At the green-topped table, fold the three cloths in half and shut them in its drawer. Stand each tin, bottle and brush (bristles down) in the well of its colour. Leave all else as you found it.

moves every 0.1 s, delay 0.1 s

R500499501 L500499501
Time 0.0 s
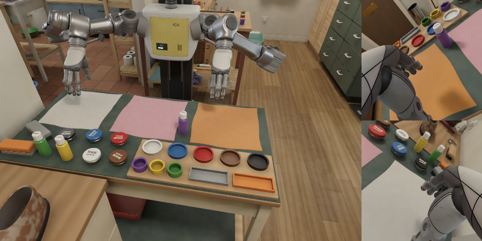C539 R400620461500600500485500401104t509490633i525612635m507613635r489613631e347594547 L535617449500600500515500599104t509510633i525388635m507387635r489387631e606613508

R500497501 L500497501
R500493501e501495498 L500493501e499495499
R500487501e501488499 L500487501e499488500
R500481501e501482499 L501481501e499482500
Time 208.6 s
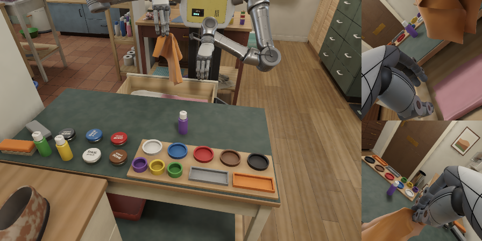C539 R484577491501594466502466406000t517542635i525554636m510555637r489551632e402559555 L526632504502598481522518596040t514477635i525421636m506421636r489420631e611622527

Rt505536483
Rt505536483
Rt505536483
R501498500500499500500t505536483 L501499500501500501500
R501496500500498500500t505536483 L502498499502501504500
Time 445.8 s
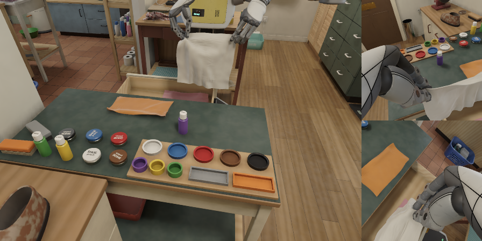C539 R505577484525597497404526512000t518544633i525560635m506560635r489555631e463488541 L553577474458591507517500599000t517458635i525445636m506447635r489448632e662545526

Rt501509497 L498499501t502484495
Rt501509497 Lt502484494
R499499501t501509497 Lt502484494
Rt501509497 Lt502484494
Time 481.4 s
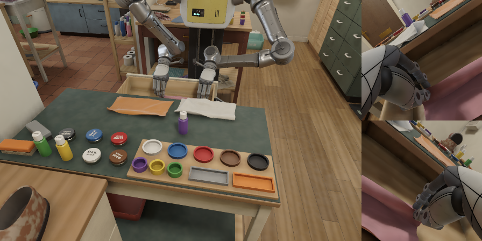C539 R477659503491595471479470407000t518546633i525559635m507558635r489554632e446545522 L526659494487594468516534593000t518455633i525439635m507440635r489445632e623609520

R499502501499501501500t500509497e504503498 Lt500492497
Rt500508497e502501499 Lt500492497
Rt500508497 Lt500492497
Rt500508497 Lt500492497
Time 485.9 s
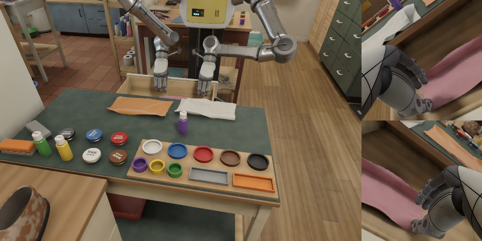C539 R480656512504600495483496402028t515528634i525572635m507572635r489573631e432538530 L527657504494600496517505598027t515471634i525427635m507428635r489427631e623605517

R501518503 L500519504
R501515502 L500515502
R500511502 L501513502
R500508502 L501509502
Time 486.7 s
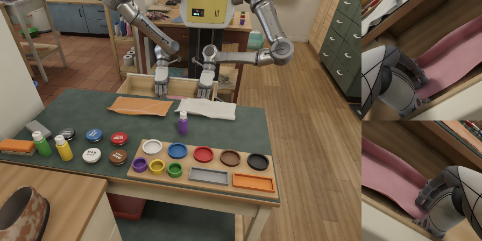C539 R480667513505600496483496402028t515528634i525572635m507571635r489573631e432548528 L528667505494600498517503598026t515470634i525427635m507428635r489427631e623610521

Rt500502500i500499500m500500501r500498500 Lt500499500r500502500
Rt500503499r500496500 L500501501i500499500r500503500
R500501499t501507499i500497500m500499500r500495500 L500501500t500495499i500502500m500501500r500505500
R500501498t501511497i499495498m500498499r500496500 L500501499t501491497i500504499m500502499
Rt500507499i500496499m500499500r500497500 L500501498t501492498m500502500
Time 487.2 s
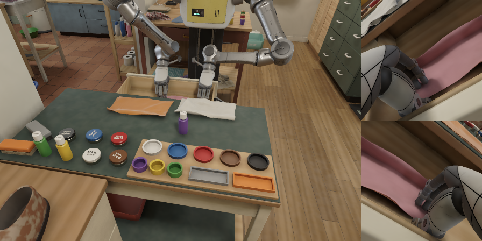C539 R480667513505600495483496402021t516533634i525570635m506570634r489568631e432548528 L528667505494600497517504598023t516468634i525428635m507429635r489431632e623610521

R500500499t499496501i500501500m500501501 L500501498t500492498i499504499m500502500
R500499499t499497502i501500502m500498502r500498500 L500500499t500495499
R499500498t500500501i500499501r500498500 L500500499t500495499m500501500r500501500
R499500498i500496500m500497501r500497500 L500500498t500496499i500502500m500501500
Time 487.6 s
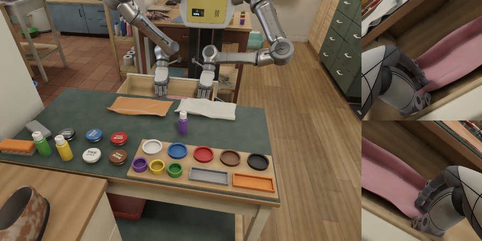C539 R480667512505600495483496402018t516534634i525568635m506567635r489566631e432548528 L527667504494600497517504598013t517461632i524432634m507431634r489432631e623610521

R500500498t501505500i500494500m500496501r500497500 L500500498t500496499m500501500r500502500
Rm500496501r500496500 L500500498t500496499i500503500
R500500499t501504500i500495500m500496501 L500500498t500496499m500501501
R499501499t500502499i500498499m501500500r500497500 Lt500495499
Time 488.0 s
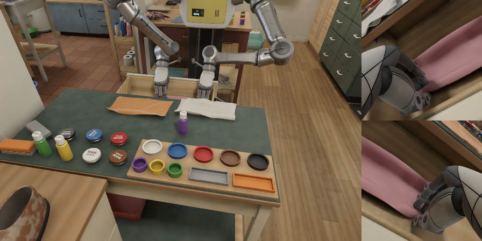C539 R480667511505600495483496402009t516537635i525562636m506562635r489561632e432548528 L527667503494600497517504598012t517460632i524433634m507432634r489434631e623610520

Rt501507498i499496499m500499499r500495500 L501500499t500495499i500503499m500501500r500501500
Rt501511497i499495498m500498499 Lt500495499m500501500
Rt501512496i499494498m499497499 Lt500496499i500503499m500502500r500502500
Rt501510497 Lt499497499
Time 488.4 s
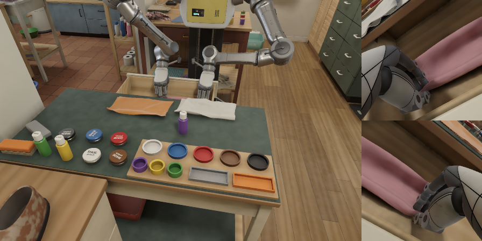C539 R480667511505600496483496402002t517541634i524558634m507560634r489557632e432548528 L527667503494600497517504598006t518457632i524435634m507434634r489435631e623610520

R500500500t501509497 L500500500t499498499
Rt500508498 Lt499498499
Rt500508498 L501500500t499498500
Rt500508497 L501500500t499499500i500501500
Rt500508497r500499500 Lt499499500r500501500
Rt500508497 Lt499499500i500502500m500501501
Rt500509498 Lt499499500
Rt500509498 Lt499498500i500502500r500501500
Rt500509497 Lt499497499i500502499m500501500r500502500
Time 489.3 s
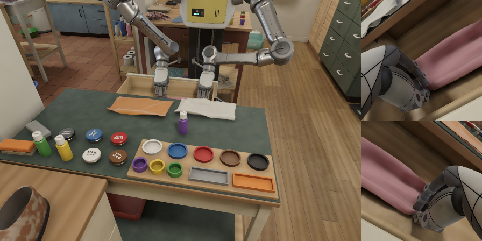C539 R480667511505600496483496402000t517543634i524558634m506560634r489555632e432548528 L527667503494600497517504598002t518455632i524437634m507436634r489437631e622610520

R499498500t500509497i499495499m500497500 L501498500t499497499i500503499m500502500
R499495500t500508497 L501495500t499497499
R500491500t500508497r500499500 L501491501t499497499e500493495
R501487501t501509497i499494498e495493504 L501487501t499497499
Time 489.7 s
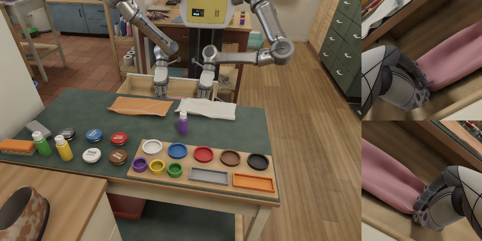C539 R479666511505600496483496402000t517543634i524558635m506559635r489555632e432547529 L527666502494600497517504598000t518454632i525438634m507438634r489439631e623609520

R501484501t501509497m500498499r500499500e490492507 L501483501t499497499r500501500
R500481501t501509497e490490508 L500481501t499497500i499503500
R500478503t501509497 L500478503t499497500
R501476505t501509497 L501477505501500500500t499497499m500501500
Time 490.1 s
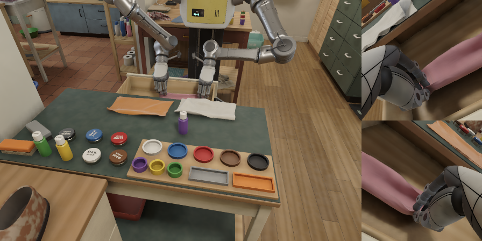C539 R479659511505600495483496402000t517543634i524558635m506558635r489554632e429543531 L527659503494600497517504598000t518454632i524438634m507438634r489440631e623606518

R501475506501500499500t501509497 L502475506t500496499i500504499m500503500r500502500
R501475508t501509497 L502474508501500501500t500495498
R501476509501500499500t501509497 L502475509501500501500t500495498e501489494
R502477510501500499500t501509497 L502477510502500501500t500495498i499505499
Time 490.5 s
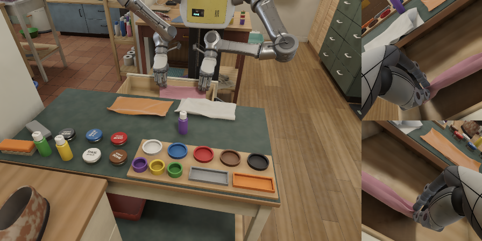C539 R480648513506600496483497402000t517543634i524558635m506558635r489554632e426534534 L528648505493600498517503599000t518454632i525438635m507439635r489442631e623603516

R502478511501500499500t501509497 L502478511t500495498
R503479512501500499500t501509497 L502479512t500494498m500502499
R502482512501500499500t501509497e499483506 L502482513501500500500t500494498r500501500
R502485512501500499500t501509497 L502484512t500494498
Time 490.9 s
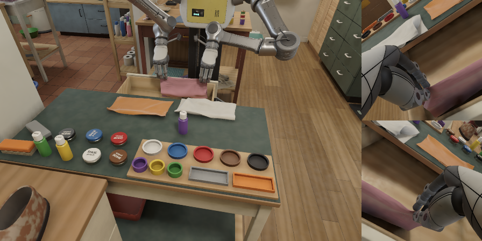C539 R481639518507600497483499402000t517543634i524558635m506558635r489554632e424526538 L529640510492600500517501599000t518454633i524439635m507440635r489442631e623600514

R502488511t501509497 L502488510501500500500t500494498
R502491508t501509497 L501492508t500494498
R501495505t501509497 L501495505t500494498
Rt501509497 Lt500493498
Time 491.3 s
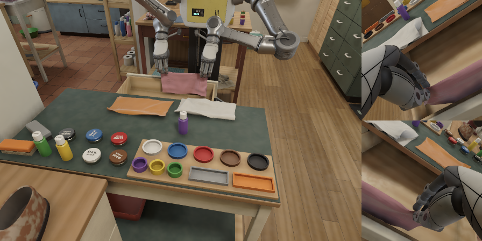C539 R481635522508600498483499402000t517543634i524558635m506558635r489554632e424522540 L529635514492600501517500599000t518454633i524439635m507440635r489443631e622599514

Rt501509497 Lt500493498i500505498
Rt501509497 Lt500493498
Rt501509497 Lt500493498m499503499
Rt501509497 Lt500494498
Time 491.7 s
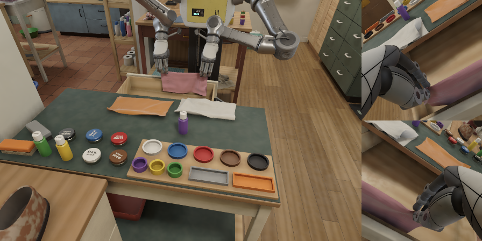C539 R481635522508600498483500402000t517543634i524558635m506558635r489554632e424521540 L529635514492600501517500599000t518454633i525438635m507439635r489443631e622599513

R501499501t501509497 Lt500494498r500501500
Rt501509497 Lt500494498i499506498m500503499
Rt501509497 Lt500493498
Rt501509497 Lt500493498
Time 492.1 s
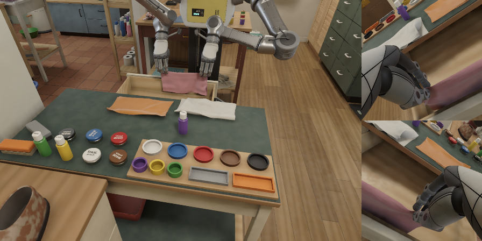C539 R481635522508600498483500402000t517543634i524558635m506558635r489554632e424521540 L529635514492600501517500599000t518454633i525438635m506440635r489444631e622599513

Rt501509497 Lt500493497
Rt501509497 Lt500493497
Rt501509497 Lt500493497
Rt501509497 Lt500493498
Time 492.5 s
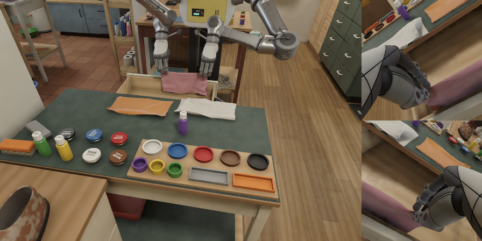C539 R481635522508600498483500402000t517543634i524558635m506558635r489554632e424521540 L529635514492600501517500599000t518454633i525438635m506440635r489444631e622599513

Rt501509497 Lt500493498m500503499
Rt501509497 Lt500493498
Rt501509497 Lt500493497
Rt501509497 Lt500493497
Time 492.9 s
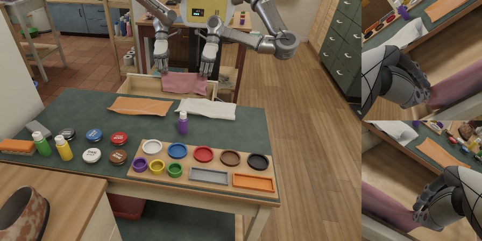C539 R481635522508600498483500402000t517543634i524558635m506558635r489554632e424521540 L529635514492600501517500599000t518453633i525438635m506440635r489444631e622599513

Rt501509497 Lt500493497i498507498
Rt501509497 Lt500493497
Rt501509497 Lt500492497
Rt501509497 Lt500492498i499506498
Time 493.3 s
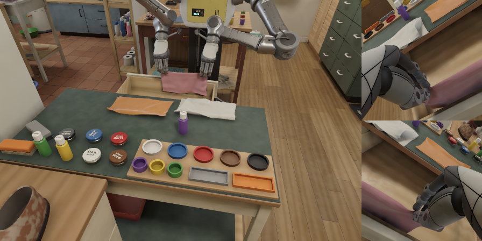C539 R481635522508600498483500402000t517543634i524558635m506558635r489554632e424521540 L529635514492600501517500599000t518454633i524439635m506440635r489444631e622599513

Rt501509497 Lt500492498
Rt501509497 Lt500492497
Rt501509497 Lt500492497i499507498m500503499r500501500
Rt501509497 Lt500492497
R501500500t501509497 L500500499t500492497
